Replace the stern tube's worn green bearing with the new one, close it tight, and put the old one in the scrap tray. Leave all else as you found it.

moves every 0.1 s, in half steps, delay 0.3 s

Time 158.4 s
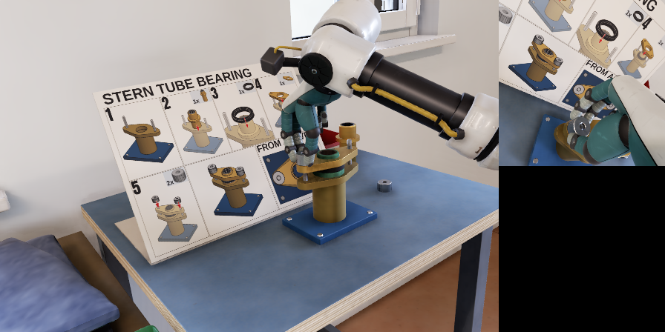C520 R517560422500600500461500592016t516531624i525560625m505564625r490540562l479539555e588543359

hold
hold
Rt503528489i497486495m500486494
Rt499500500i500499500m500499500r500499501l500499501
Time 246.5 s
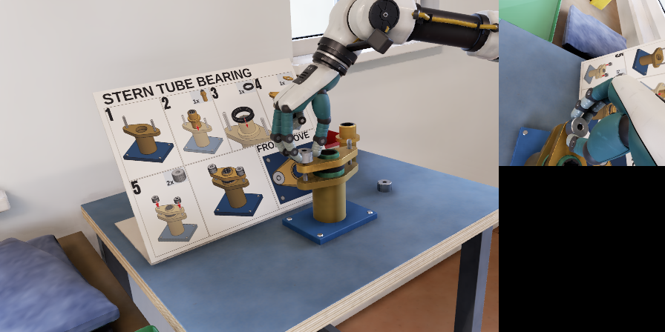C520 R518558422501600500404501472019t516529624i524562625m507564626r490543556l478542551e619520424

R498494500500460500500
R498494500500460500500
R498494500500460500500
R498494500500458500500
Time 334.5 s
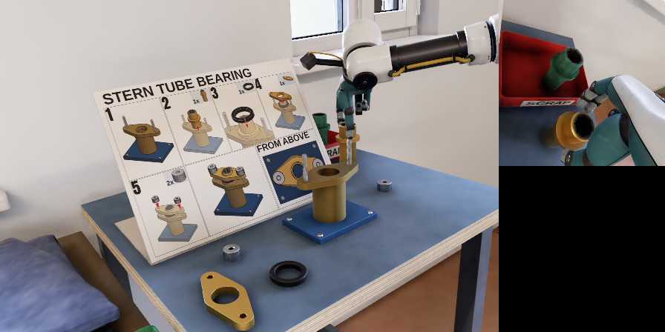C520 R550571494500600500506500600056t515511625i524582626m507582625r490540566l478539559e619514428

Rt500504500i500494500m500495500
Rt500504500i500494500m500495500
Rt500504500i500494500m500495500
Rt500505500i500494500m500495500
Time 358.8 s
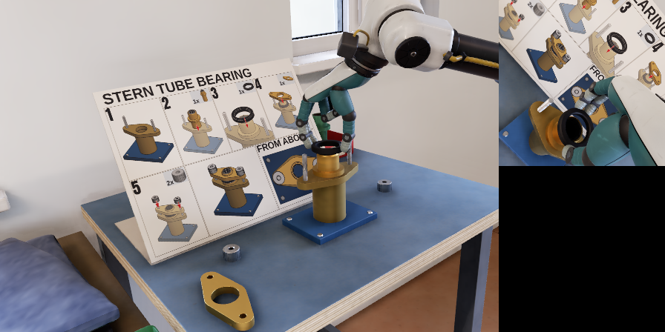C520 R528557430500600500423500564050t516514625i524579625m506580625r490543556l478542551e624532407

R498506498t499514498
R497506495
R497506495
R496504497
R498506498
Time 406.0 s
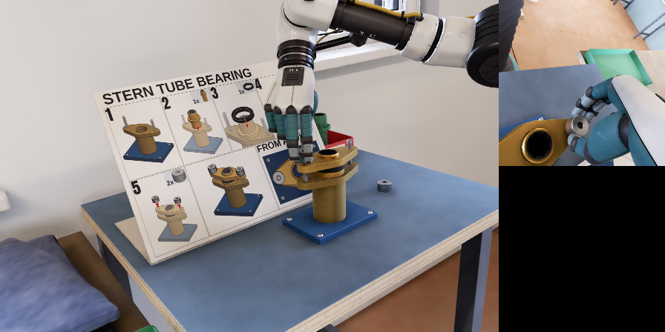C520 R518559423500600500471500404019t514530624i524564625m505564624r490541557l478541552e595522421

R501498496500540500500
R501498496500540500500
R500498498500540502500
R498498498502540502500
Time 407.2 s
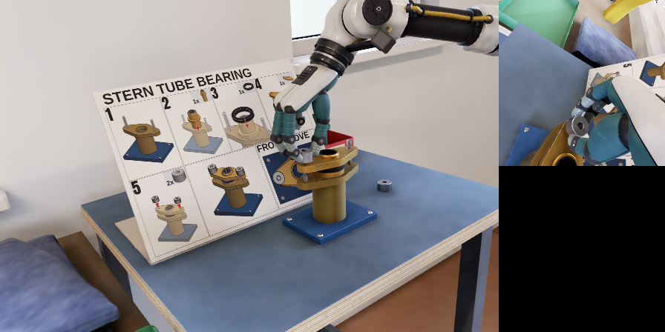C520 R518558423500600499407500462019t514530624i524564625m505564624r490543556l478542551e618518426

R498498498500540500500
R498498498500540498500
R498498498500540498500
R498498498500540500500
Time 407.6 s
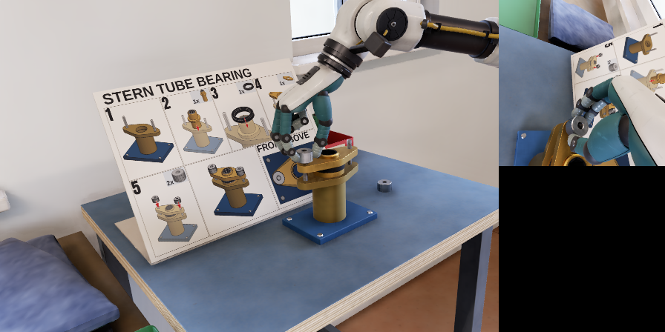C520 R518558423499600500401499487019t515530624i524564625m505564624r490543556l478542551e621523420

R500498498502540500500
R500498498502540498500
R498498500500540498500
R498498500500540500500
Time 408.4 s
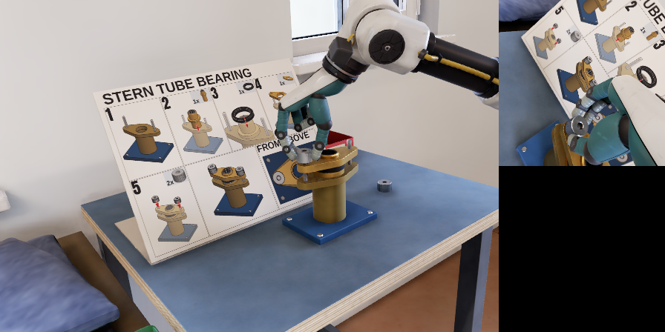C520 R518559422499600499412500547019t515529624i524564625m505564624r490543556l478542551e613539398

R498498500502540500500
R498498500502540498500
R498498500500540498500
R498498500500540500500
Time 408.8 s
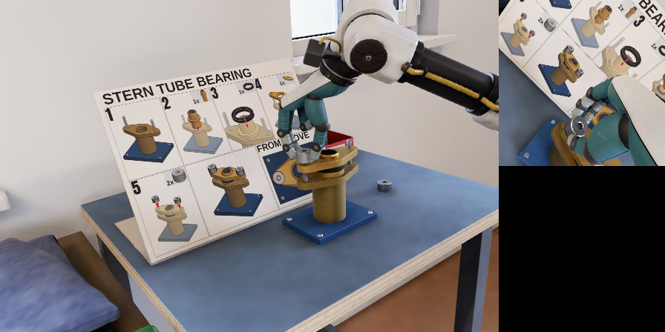C520 R518559422499600499429500571020t515529624i524564625m506564624r490543556l478542551e606543386

R498496500502540500500
R498498500502540498500
R498498500500542498500
R498498500500540500500
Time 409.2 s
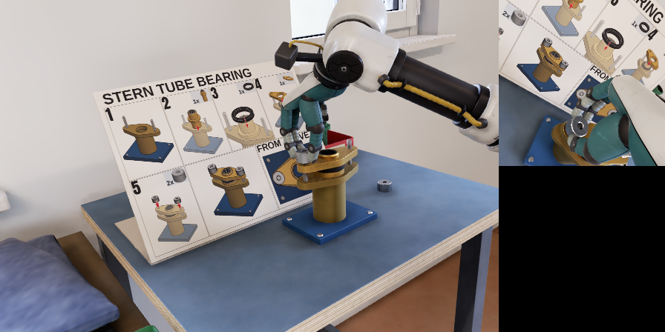C520 R518559422499600499452500588020t514529624i524564625m507564624r490543556l478542551e598545377

R498498500500540500500
R500498500500540500500
R500498500500540500500t504517495
R500498500500540498500
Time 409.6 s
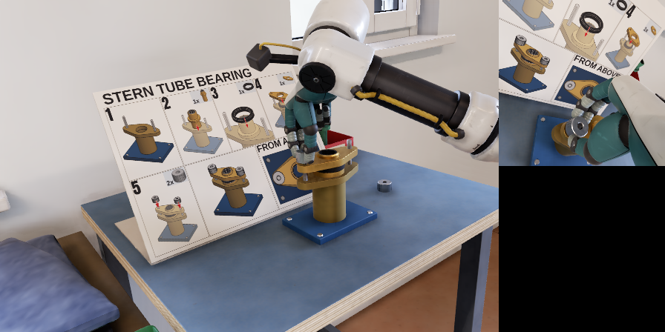C520 R518559422500600500477500597020t514529624i524564625m507564624r490543556l478542551e591544372

R498498500500538498500
R498498500500524500500
R500498500
hold
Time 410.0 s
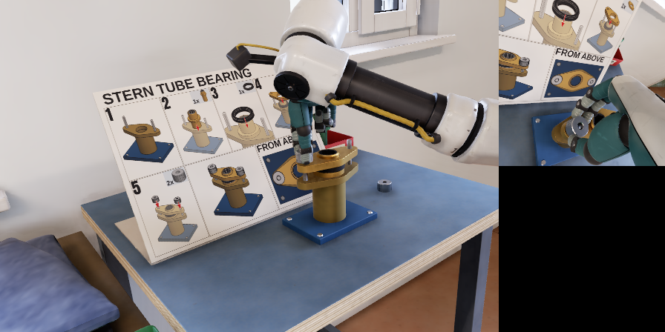C520 R518559422500600500509500600020t514529624i524564625m507564624r490543556l478542551e584542370

hold
Rt502509498i499496499m500497499
Rt499500500i500499500m500499500
Rt500498500i500502500m500502500
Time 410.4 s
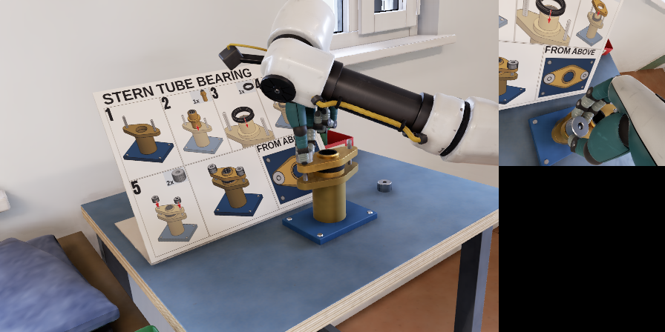C520 R518559422500600500520500598020t514529624i524564625m507564624r490543556l478542551e581541370

Rt500496500i500504500m500505500
Rt501492500i500510500m500510500r500499502l500499501
Rt501492499r500497503l500500503
Rt501495500r500498506l500499504
Rt501499500r500499504
Rl501497504
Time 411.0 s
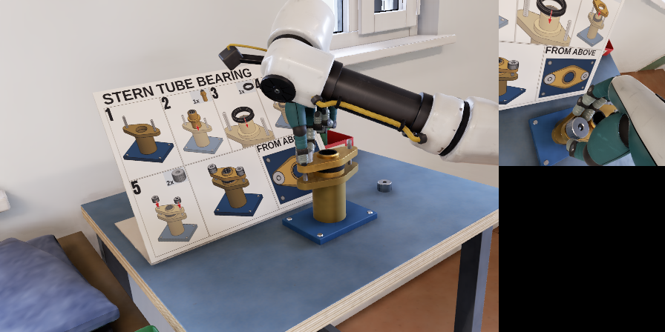C520 R517559423500600500520500598035t514522624i524571625m507572625r490542557l478541552e581541370

Rr500500502l501498503
Rr500500502l501499503
Rr500500502
Rr500500502
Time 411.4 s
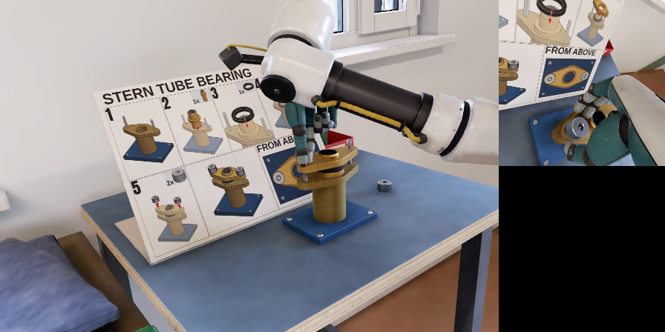C520 R518559423500600500520500598040t515519624i524574625m507575625r490540562l478540556e581541370

R500496498500492500500r500500502
R500496498500476500500
R502496498502464500500
R502496498502460500500
R502498498500460500500
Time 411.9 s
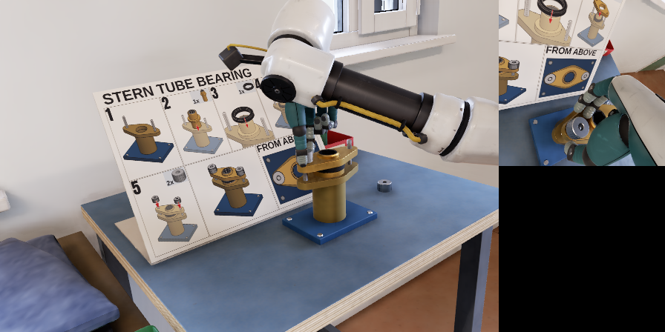C520 R517559422500600500518500598040t515519624i524574625m507575625r490540565l479539559e581542370

R500498498500460500500
R500498498500460500500
R500496498500460500500
R500496498500460502500
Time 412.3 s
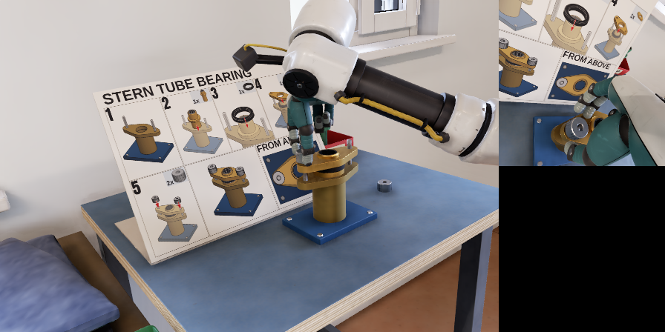C520 R518559423500600500491500600040t515519624i524574625m507575625r490540566l479539559e588543371

R500498498500460502500
R500498498500460500500
R500496498500460500500
R501496496500460500500
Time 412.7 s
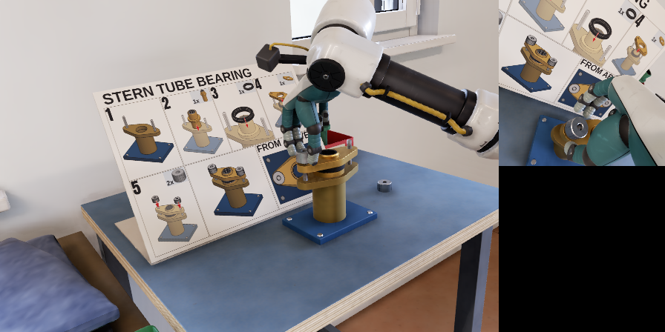C520 R518559423500600500462500593040t515519624i524574625m507575625r490540566l479539559e595544374

R501498496500460500500
R500498498500460502500
R500498498500460502500
R500496498500460500500
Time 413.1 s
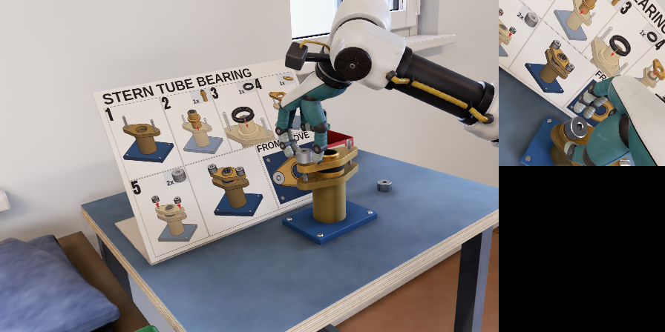C520 R518559423500600500437500577040t515519624i524574625m507575625r490540566l479539559e602544382

R500496498500460500500
R498496498500460500500
R498496498498460500500
R498496498498460500500
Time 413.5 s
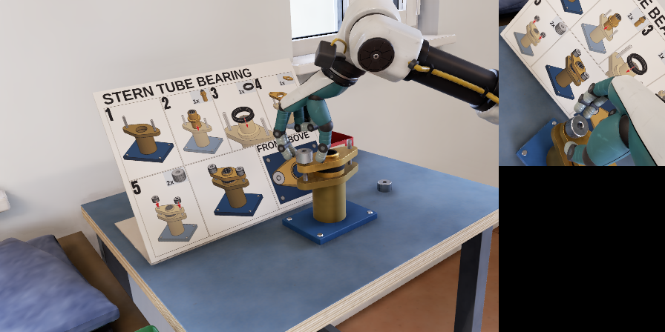C520 R518559423500600500417500556040t515519624i524574625m507575625r490540566l479539559e610541392

R498498498500460502500
R498498498500460502500
R500496498500460500500
R500496498500460500500
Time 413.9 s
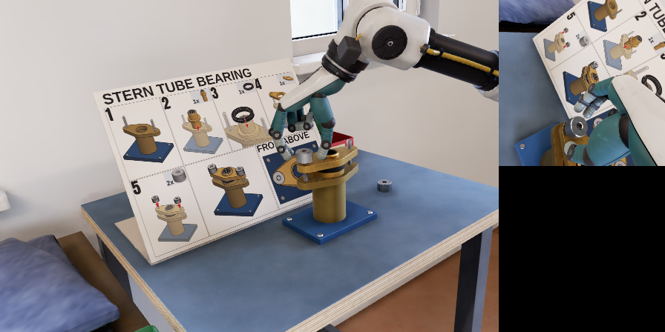C520 R518558423500600500406500533040t515519624i524574625m507575625r490540566l479539559e616535405

R500498498500460500500
R498498498498460500500
R498498498498460500500
R496496499500462500500
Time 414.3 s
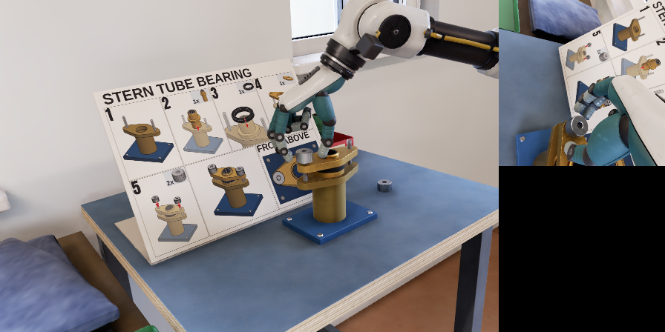C520 R518558423500600500400500500040t515519624i524574625m507575625r490540566l479539559e620526416

R498496498500462500500
R498498498500460500500
R498498498500460500500
R498496498500460500500
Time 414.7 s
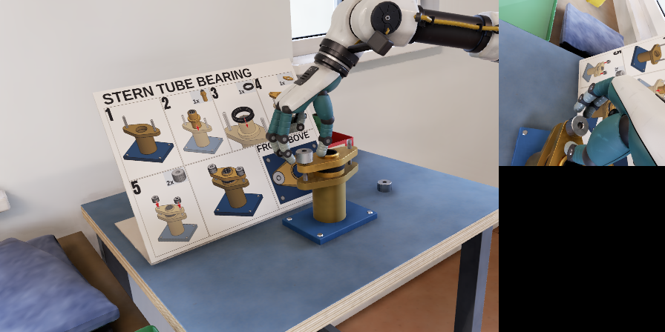C520 R518559423500600500403500475040t515519624i524574625m507575625r490540566l479539559e619520424

R500496498500460500500
R500496498500460500500
R498498498498460500500
R498498498498458500500
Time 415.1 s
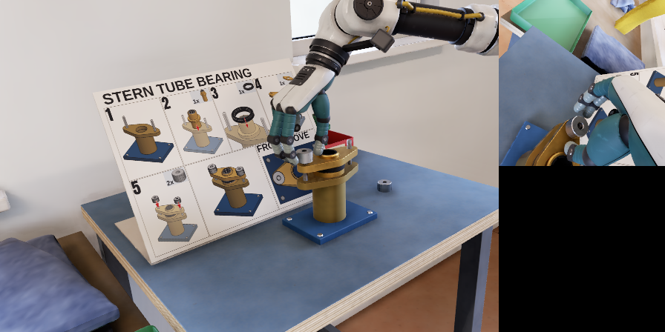C520 R518559423500600500414500448040t515519624i524574625m507575625r490540566l479539559e615518426

R500496498500460500500
R500496498500460500500
R500496498500460500500
R500498498500460500500
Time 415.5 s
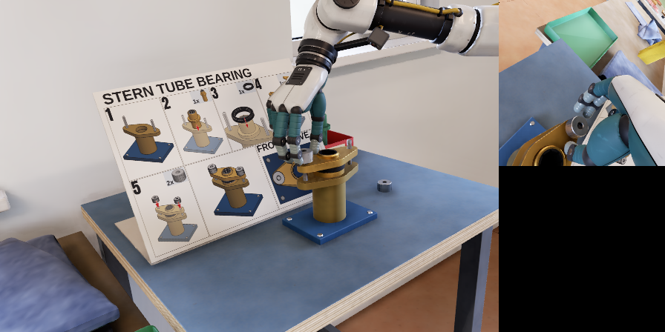C520 R518559423500600499436500423040t515519624i524574625m507575625r490540566l479539559e608519425

R501496496500460500500
R501496496500460500500
R498496498502460498500
R500498498502468498500
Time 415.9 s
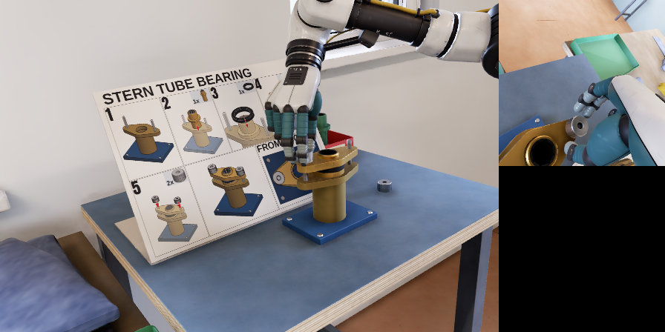C520 R518559423500600499461499408040t515519624i524574625m507575625r490540566l479539559e599521423

hold
R502496498500496500500
R502496498
hold
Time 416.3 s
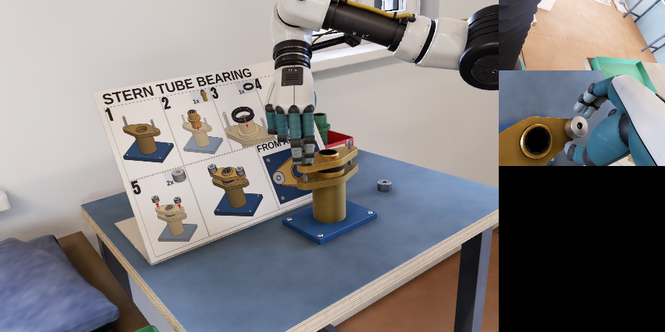C520 R517559423500600500487500401040t515519624i524574625m507575625r490540566l479539559e589523419

Rt500505500i500495500m500496500
hold
Rt500504500i500495500m500496501
Rt500504500i500495500m500496500
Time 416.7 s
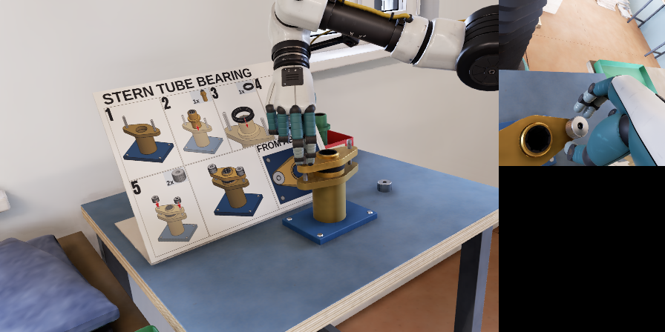C520 R518559423500600500489500401040t515519624i524574625m507575625r490540566l479539559e589523418

Ri500495500m500496500
Rt500504500i500495500m500495500
Rt500504500i500495500m500496500
Rt500504500i499500500m500495500
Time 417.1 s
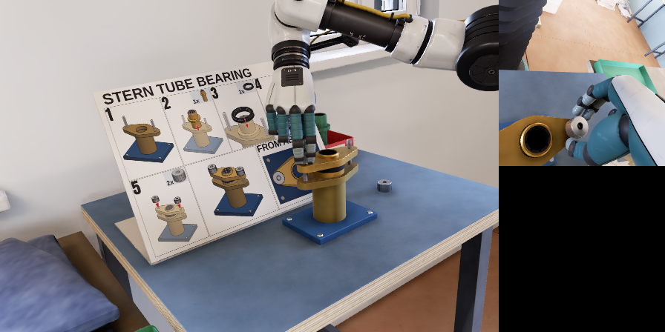C520 R518559423500600500489500401029t515525624i524568625m506570625r490540566l479539559e589523418

Rt500501500i499499500m500499500
Rt500507498i499495499m500498499
Rt501513497i499492498m499495498r500500497l500501498
Rt501512497l501500497
Rt501513497i499492498m500494498r500500497l501501497
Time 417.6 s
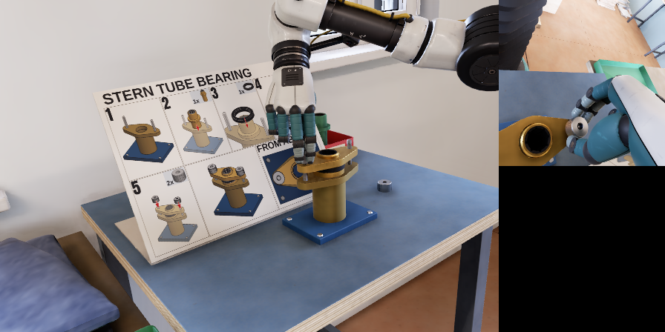C520 R518558422500600500489500401022t515528625i524564626m507565625r490540566l479539559e589523418

Rr500500497l501501497
Rm500494498r500500497
Rr500500497l500500498
hold
R500498498500510500500r500501497l500500498
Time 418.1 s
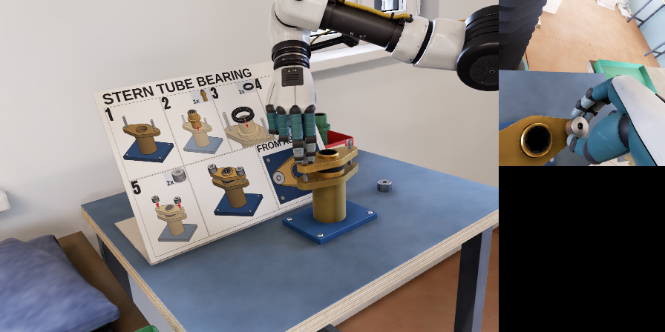C520 R518559423500600500489500401020t515529624i524564626m506564625r490540562l479540556e589523418

R500498498500524500500
R500498498500536500500
R500498498500540500500t501515496i499491498m500494498r499501499l500501499
R500498498500540500500t501512497i499493498m500495498
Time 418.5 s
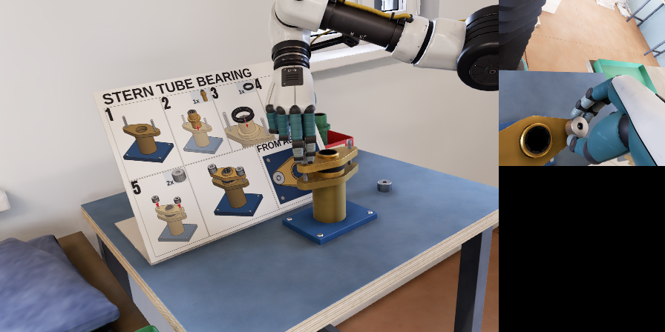C520 R518559423500600500487500401020t515529624i524563626m506564625r490540558l479540553e590523419

R500498498500540500500t502514496i498492497m500494497r500501499l500501499
R500498498500542500500t503515495i498491497m500493497r500501499l500501499
R500498500502542500500t503514496i498492498
R500498500502540502500t503512497i499493498m500494498r500501499
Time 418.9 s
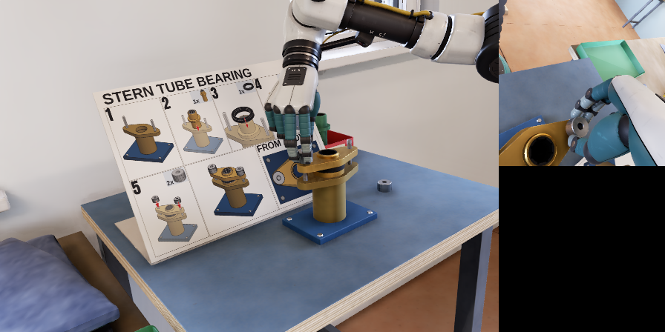C520 R518559423501600499464500407019t514529624i525563626m506564625r490541557l478541552e598521422

R500498498500540502500t503512497i498492498
R500498498500540500500t502514496i498491497m499493498
R500496498500540500500t502513497i498492498m499494498
R500498498500540500500t502514496i498491497m500493497
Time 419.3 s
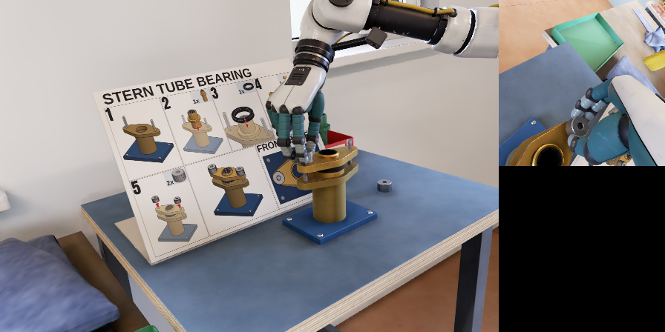C520 R518559423500600500435500424020t514529624i524563626m507564625r490543556l478542551e608519425

R500498498502540500500
R500498498502540500500
R500498498500540500500t502513497m499494498
R500498498500540500500i499492498
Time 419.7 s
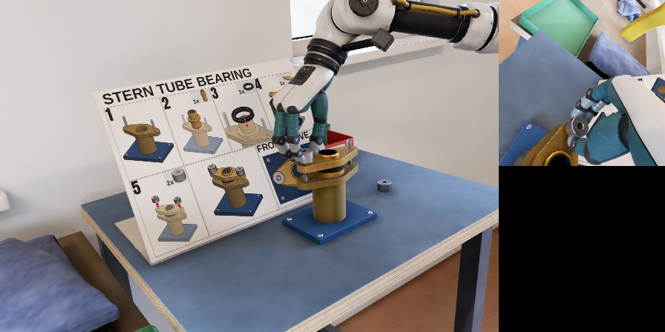C520 R518559423500600499418500443020t514529624i524563626m506564625r490543555l478542551e615517427

R500498498500540500500t503512497
R500498500500540500500
R498498498500540500500
R498498498502540498500
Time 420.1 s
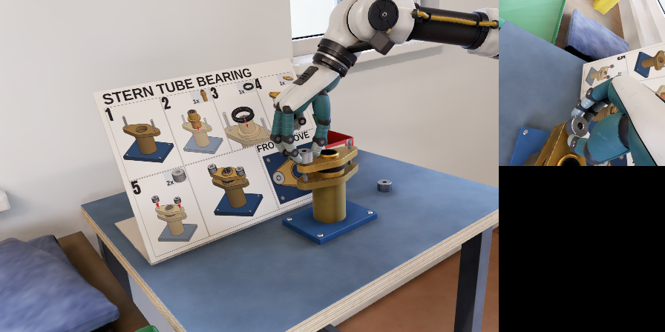C520 R518559422500600499405500469020t514529624i524563626m506564625r490543555l478542551e620519424

R498498498502540498500
R498498498500540500500
R500498498500540500500
R500498498502540500500
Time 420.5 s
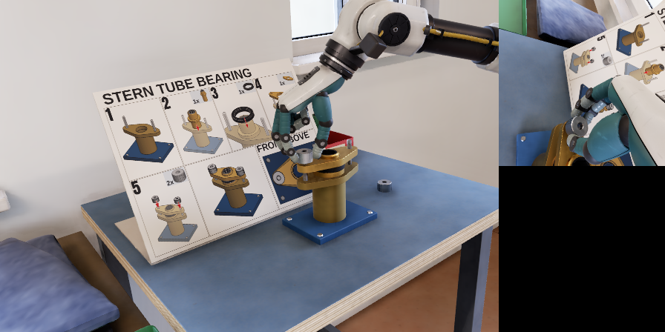C520 R518559423500600499400500501019t515529624i524564626m506564625r490543555l478542551e620526417

R498498498502540498500
R499498496500540498500t501512496m501496498
R498498498500540500500
R500498498500540500500t501514496i498491497m500495498
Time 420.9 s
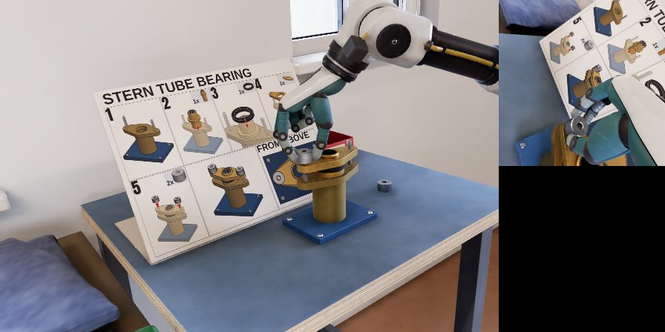C520 R518559423499600499405499530019t516529624i524563626m506563625r490543555l478542551e617535405

R500498498500540498500t502516496i498490497m500493498
R500498498502540498500
R500498498502540498500
R500498498500540500500
